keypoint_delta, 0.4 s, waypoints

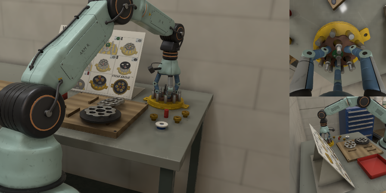R 111 371 1185, 0 100 0, -9 0 100, 36, tips 0 -26 147, 23 13 147, -22 13 147. Base. Camera 409, 2 31 95, 100 -6 0

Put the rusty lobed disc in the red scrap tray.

R501497500498501516501501483t500524488i471483482m529483482 B500500500
